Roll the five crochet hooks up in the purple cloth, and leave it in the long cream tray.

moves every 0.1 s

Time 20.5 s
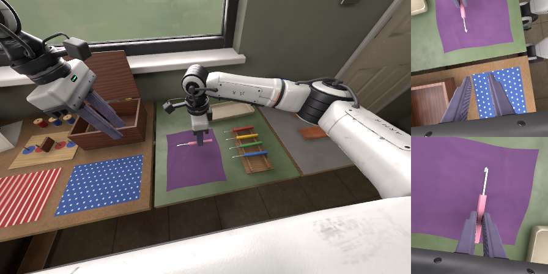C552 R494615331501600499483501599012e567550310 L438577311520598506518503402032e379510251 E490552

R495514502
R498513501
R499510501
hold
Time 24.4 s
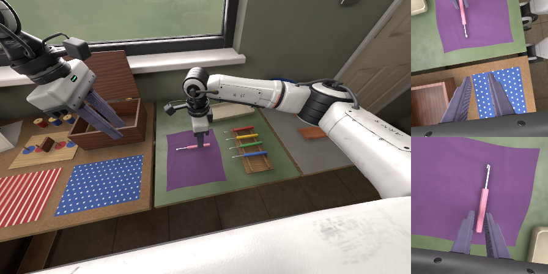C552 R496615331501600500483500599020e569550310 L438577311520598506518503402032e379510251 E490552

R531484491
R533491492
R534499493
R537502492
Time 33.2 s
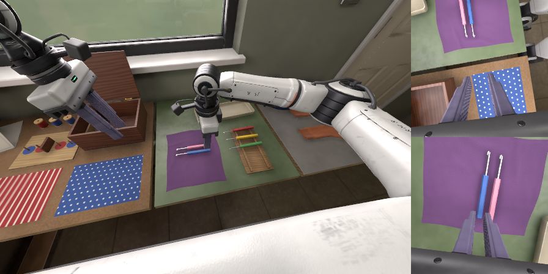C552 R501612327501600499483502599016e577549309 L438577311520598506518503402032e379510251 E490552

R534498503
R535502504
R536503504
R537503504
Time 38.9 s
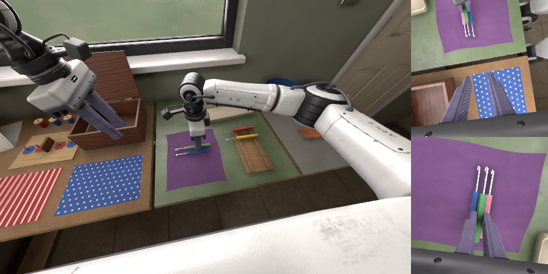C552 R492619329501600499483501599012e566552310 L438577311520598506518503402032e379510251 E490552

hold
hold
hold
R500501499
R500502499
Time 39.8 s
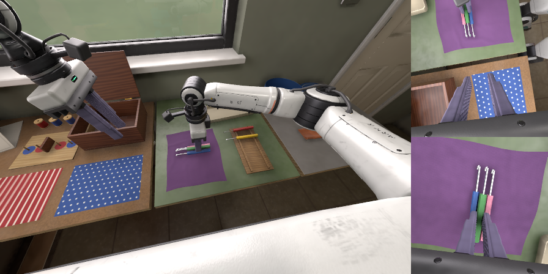C552 R493621329500600499484501599012e567553310 L438577311520598506518503402032e379510251 E490552

hold
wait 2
R500499500500500500514
R500499500500499499504
hold
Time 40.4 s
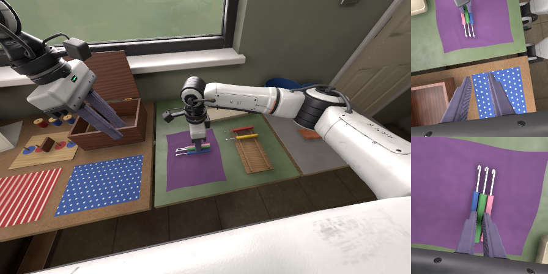C552 R493621329501600499483501599012e566553310 L438577311520598506518503402032e379510251 E490552

R500500500500500500500
hold
hold
R500495499
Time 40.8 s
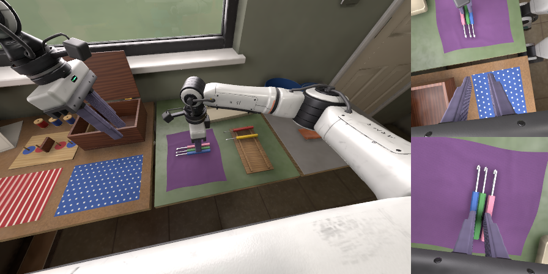C552 R493621329501600499483501599016e566553310 L438577311520598506518503402032e379510251 E490552

R500491499
R500489500
R500489500
R500493500
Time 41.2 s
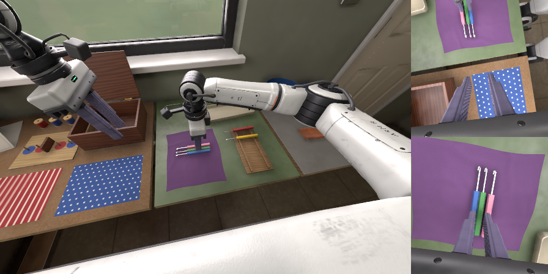C552 R493616329501600499483501599016e566551310 L438577311520598506518503402032e379510251 E490552

hold
hold
R508495503500500500506
R516490505500500500512
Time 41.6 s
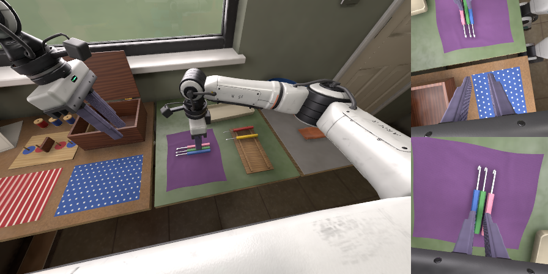C552 R494615329501600499483501599016e568550310 L438577311520598506518503402032e379510251 E490552

R523489507
R528491509
R530494509
R531498509
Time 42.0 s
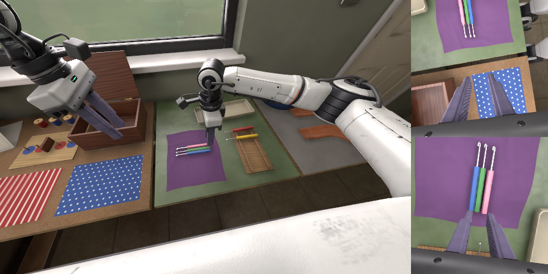C552 R506611333501600499483501599028e578548309 L438577311520598506518503402032e379510251 E490552

R534501509
R537502509
R538502509
R538502510
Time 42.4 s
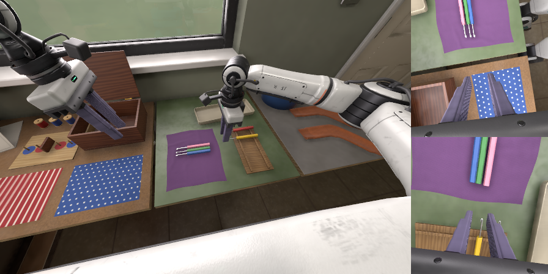C552 R522612337501600499483501599028e591548305 L438577311520598506518503402032e378510251 E490552

R537501510
R536501509
R532501508
R527502507
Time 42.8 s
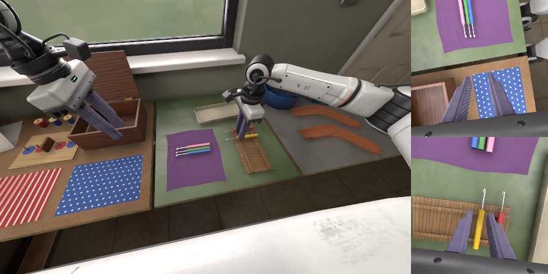C552 R538612341501600499483501599028e602547299 L438577311520598506518503402032e378510251 E490552

R520502505
R515503503
R510505501
R506508500500500500503
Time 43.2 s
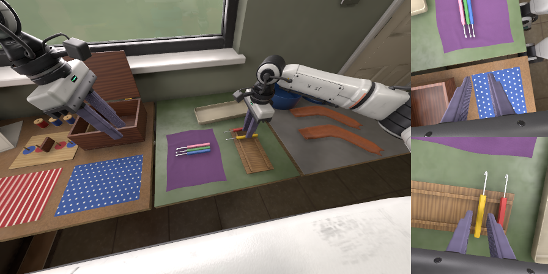C552 R545614342501600499483501599028e606547296 L438577311520598506518503402032e379510251 E490552

R504512500
R503514500
R503511500
R502508500500500500496
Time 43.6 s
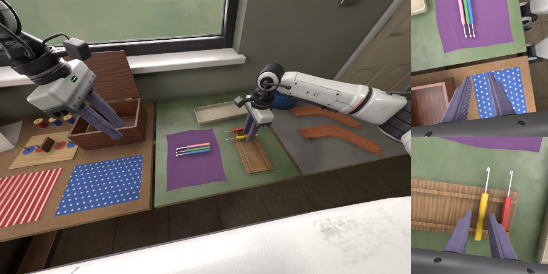C552 R546618342501600499483501599031e607549295 L438577311520598506518503402032e379510251 E490552

R501505500
hold
hold
R500499500500500500491
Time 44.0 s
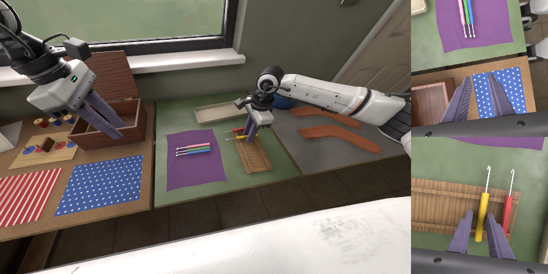C552 R547620342501600499483501599026e607549295 L438577311520598506518503402032e379510251 E490552

hold
R500500500500500500492
hold
R500500500
hold
R500500500500500500496
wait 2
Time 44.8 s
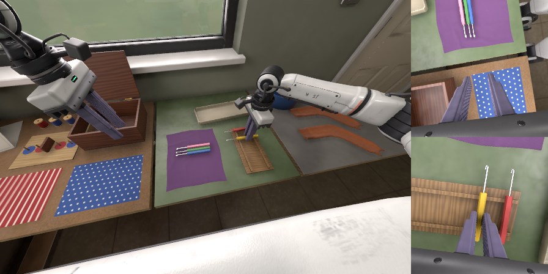C552 R547620342501600499483501599012e607549295 L438577311520598506518503402032e379510251 E490552

R499495501
R499489501
R498486501
R497486500500500499500
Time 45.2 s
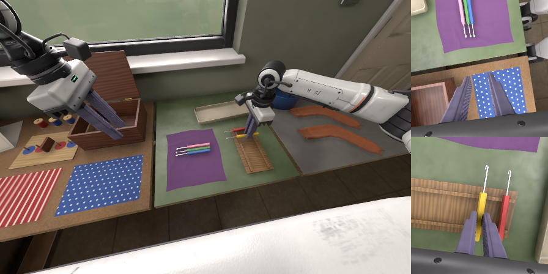C552 R546616343500600499483501599012e607548296 L438577311520598506518503402032e379510251 E490552

R492489499
R486492498
R478494496
R471494494
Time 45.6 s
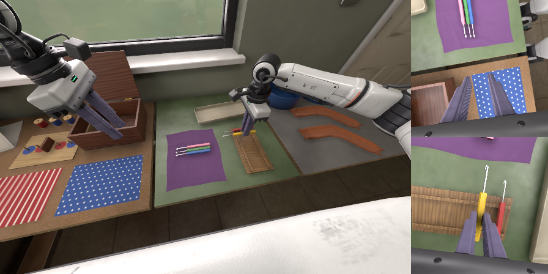C552 R540612342501600499483501599012e603547299 L438577311520598506518503402032e379510251 E490552

R466495493
R464496492
R464497491
R465498492
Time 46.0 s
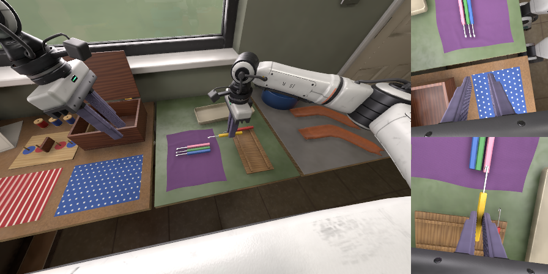C552 R524610338502600499483501599012e592547304 L438577311520598506518503402032e379510251 E490552

R466500492500500501500
R466501492
R464502492
R463501491
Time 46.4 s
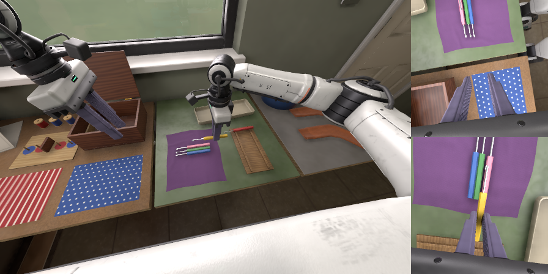C552 R508610334501600499483502599012e580548308 L438577311520598506518503402032e379510251 E490552

R465502491
R469504493
R476504495
R484505497
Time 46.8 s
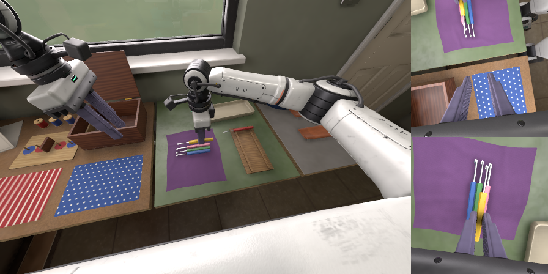C552 R495612331501600499483502599012e568549310 L438577311520598506518503402032e379510251 E490552

R492507499
R496508499
R498508500
R499508500
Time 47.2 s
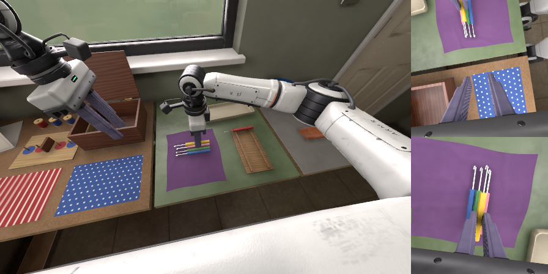C552 R492615331501600499483501599012e566551310 L438577311520598506518503402032e379510251 E490552

R500505500
hold
hold
R500501500
R500502500
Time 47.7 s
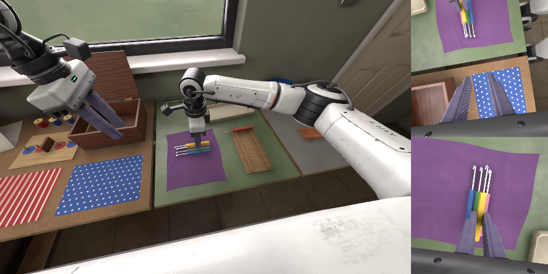C552 R492617331501600499483501599012e566552310 L438577311520598506518503402032e379510251 E490552

R500504501
R500506501
R500507500
R500507500
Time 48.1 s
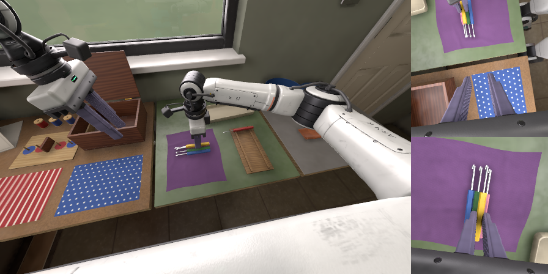C552 R492619331501600499483501599012e566553310 L438577311520598506518503402032e379510251 E490552

R500505500
R501503500
hold
hold
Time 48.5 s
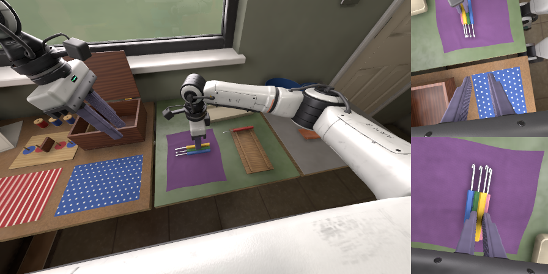C552 R493621331501600499483501599012e566553310 L438577311520598506518503402032e379510251 E490552

R500500500
hold
hold
R500500500500500499514
R500500500500500499504
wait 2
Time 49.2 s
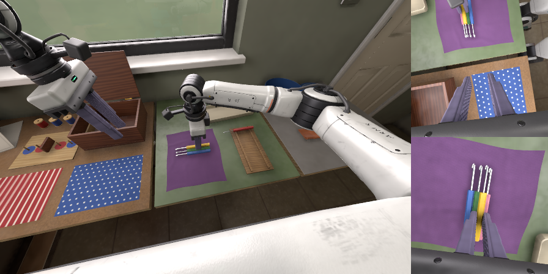C552 R493621331502600499483501599012e565553310 L438577311520598506518503402032e379510251 E490552

hold
R500499500
R500495500
R500491499
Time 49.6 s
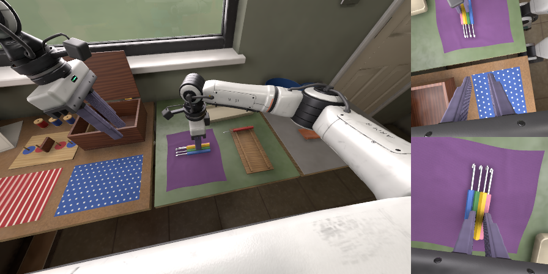C552 R493620331502600499483501599016e565553310 L438577311520598506518503402032e379510251 E490552

R500489499
R500490500
R499494501
hold
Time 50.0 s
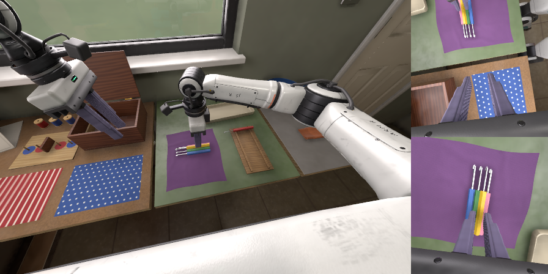C552 R492616331502600499483501599016e565551310 L438577311520598506518503402032e379510251 E490552

R500500500
hold
R501499500500500500506
R508496503
R516491507500500500512
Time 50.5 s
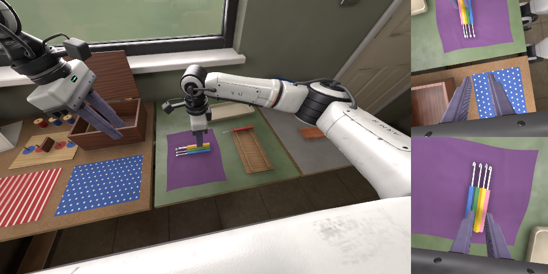C552 R495614332502600499483501599028e567550310 L438577311520598506518503402032e379510251 E490552

R522488512
R527489515
R530493515
R531497515
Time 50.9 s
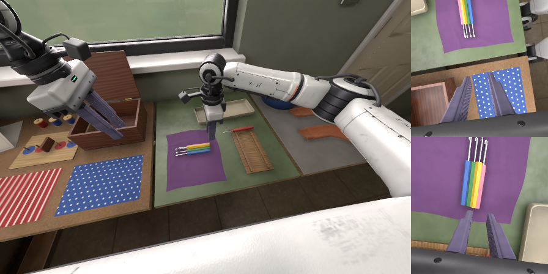C552 R507610338501600499483501599028e576548309 L438577311520598506518503402032e379510251 E490552

R533500516500500500500
R535500516
R536500516
R536501517
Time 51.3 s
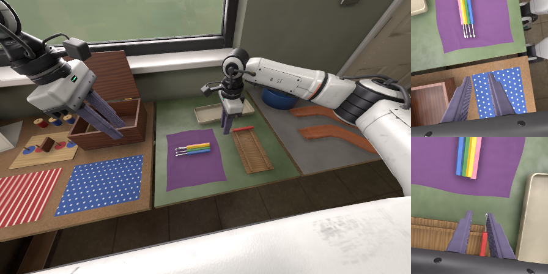C552 R521610345501600499483501599028e587547307 L438577311520598506518503402032e378510251 E490552

R535502517
R533502516
R530502513
R526502510
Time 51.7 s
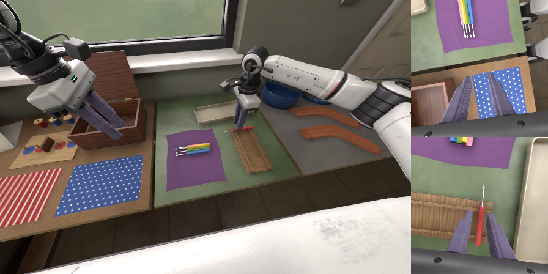C552 R537611352501600499483501599028e595546303 L438577311520598506518503402032e378510251 E490552

R520502507
R514503505
R509506503
R506510502500500500503
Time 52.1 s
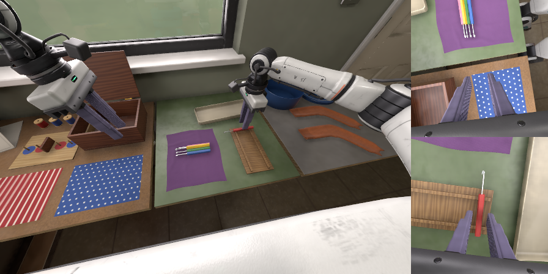C552 R542613354501600499483501599028e598547301 L438577311520598506518503402032e379510251 E490552

R504513501
R504514500
R503512500
R502509501501500500495
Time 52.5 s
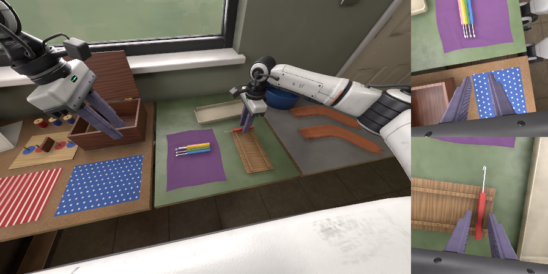C552 R544619354501600499483501599031e599549301 L438577311520598506518503402032e379510251 E490552

R500505501
R499502500500500500500
hold
hold
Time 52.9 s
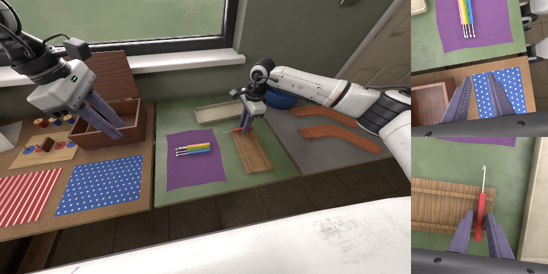C552 R544620354501600499483501599026e599549301 L438577311520598506518503402032e379510251 E490552

R500499500500500500492
hold
R500500500500500500491
hold
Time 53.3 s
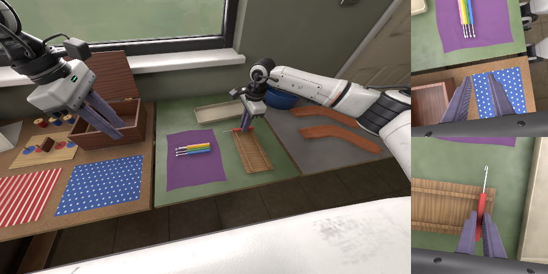C552 R544620354501600499483501599012e599549301 L438577311520598506518503402032e379510251 E490552

hold
hold
R500500500500500500497
R500500500500500500497
R500500500500500500497
R500500500500500500497
R500500500500500500505
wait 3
R500495500
R499490500
R498486500500500501500
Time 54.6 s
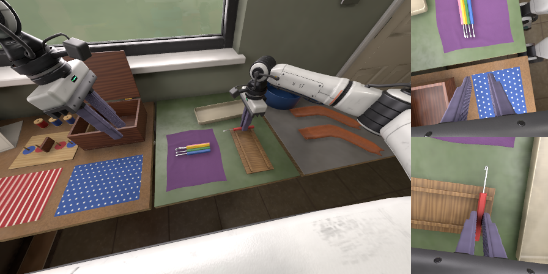C552 R544617354501600499483501599012e599548301 L438577311520598506518503402032e379510251 E490552

R496486498
R492488496
R486490493
R479492488
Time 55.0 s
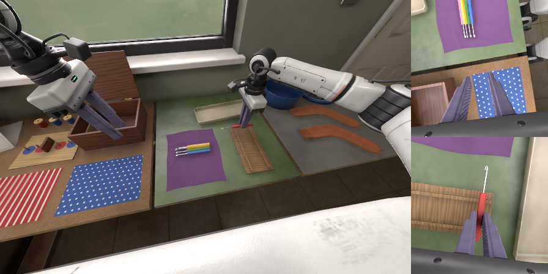C552 R541612353501600499483501599012e598547302 L438577311520598506518503402032e379510251 E490552

R473494484
R469495483
R466496482
R466497482
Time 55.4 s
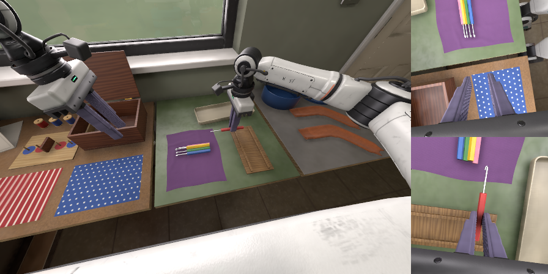C552 R529610346501600499483501599012e592547305 L438577311520598506518503402032e379510251 E490552

R467499483
R467500483
R466500482
R465501481e475499507
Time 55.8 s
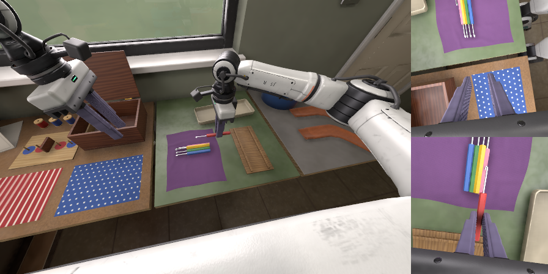C552 R512609337501600499483501599012e582548308 L438577311520598506518503402032e379510251 E490552

R466503481
R469504482
R472504484
R478504488
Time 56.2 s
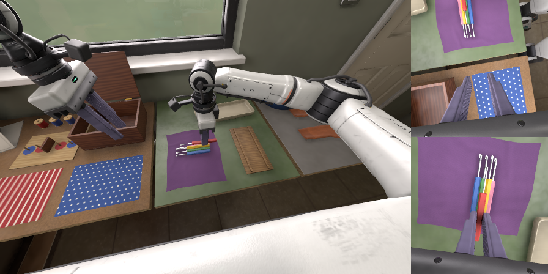C552 R498611329501600499483501599012e571549310 L438577311520598506518503402032e379510251 E490552

R485504492
R491506496
R496508499
R498509500
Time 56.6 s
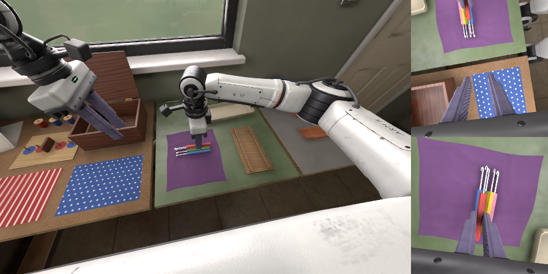C552 R493614327501600499483501599012e567550310 L438577311520598506518503402032e379510251 E490552

R499507500
R500504500
hold
hold
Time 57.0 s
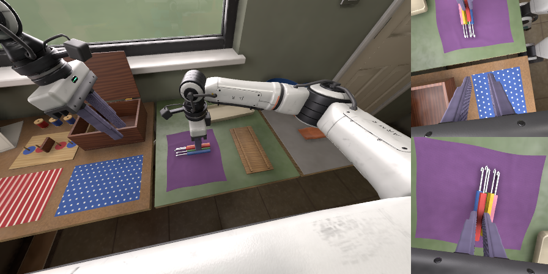C552 R493616327501600499483501599012e567551310 L438577311520598506518503402032e379510251 E490552

hold
R500500500
R500501501
R500503501
R500504500
R500504501
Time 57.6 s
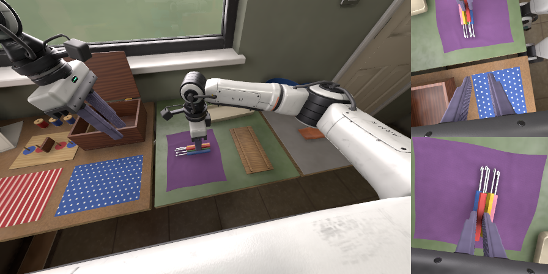C552 R493617327501600499483501599012e567552310 L438577311520598506518503402032e379510251 E490552

R500504501
R500504501
R500503500
hold
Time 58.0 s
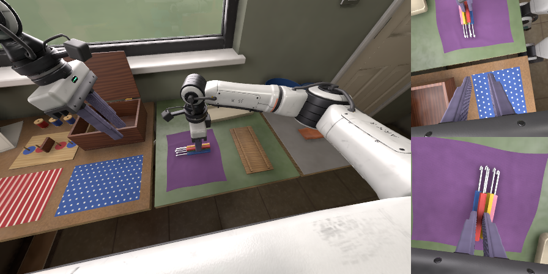C552 R493619328501600499483501599012e567552310 L438577311520598506518503402032e379510251 E490552

R500500500
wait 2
R500500500499500499515
R499499499499500499504
hold
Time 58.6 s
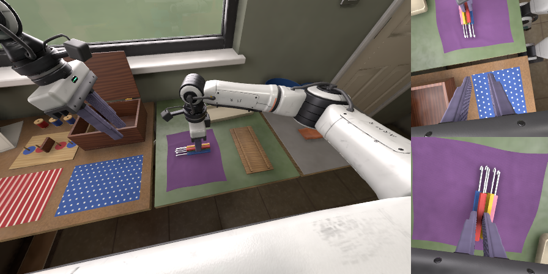C552 R493619327502600498483502599018e566552310 L438577311520598506518503402032e378510251 E490552

R500500500
hold
R500500500500500500494
R500496500
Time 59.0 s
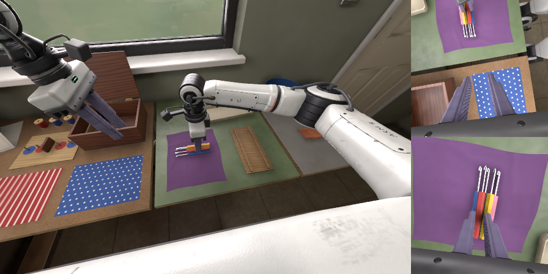C552 R493619327502600498483502599016e566552310 L438577311520598506518503402032e379510251 E490552

R501492500500500500504
R501489500
R500486500500500500504
R502485502
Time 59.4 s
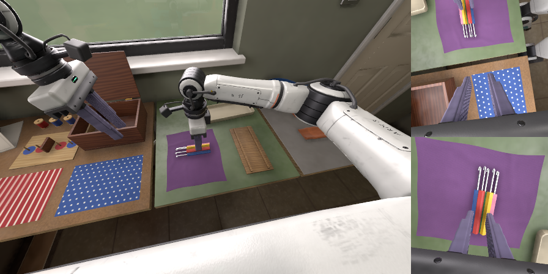C552 R493614327501600498483502599024e567550310 L438577311520598506518503402032e378510251 E490552

R504485505500500500504
R506485510
R508485513
R507489511
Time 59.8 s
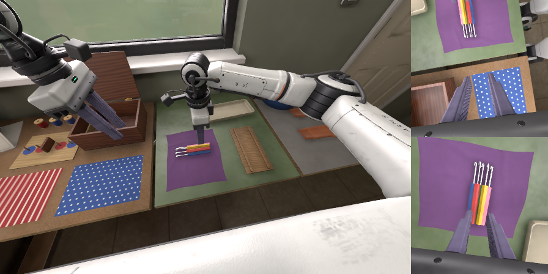C552 R495607331501600498483502599028e568546311 L438577311520598506518503402032e379510251 E490552

R505492508
R503496504
R501499501500500500505
hold
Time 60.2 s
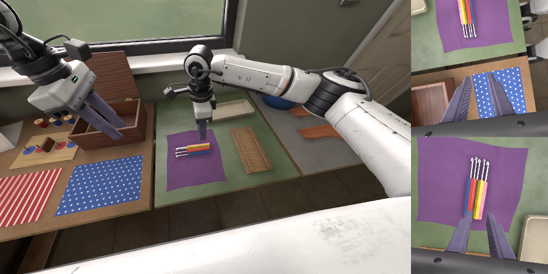C552 R497605333501600498483502599028e569545311 L438577311520598506518503402032e379510251 E490552

hold
R500500500500500500497
hold
hold
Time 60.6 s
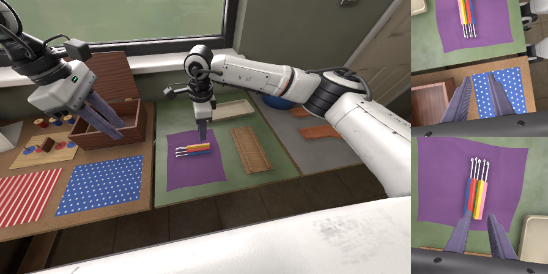C552 R497605333501600498483502599030e569545311 L438577311520598506518503402032e379510251 E490552

R501501502 L502503503
R502501504500500501500 L505507507500500501503
R504502508 L510512512
R506503512500500502500 L514515516500500501500
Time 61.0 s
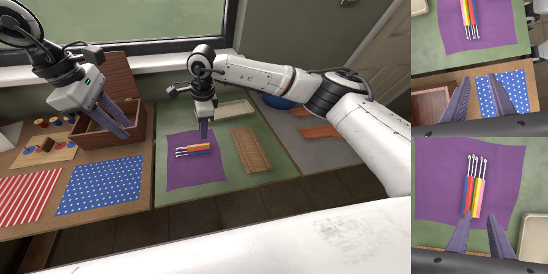C552 R498605336500600498483502599030e570545311 L441581315519598506518503402035e381511255 E490552

R507504514500500503500 L516519520499500502495
R507504516500500503500 L517522523500500503494
R507504517500500503500 L519525525500500503500
R507504516500500503503 L520526526500499502500
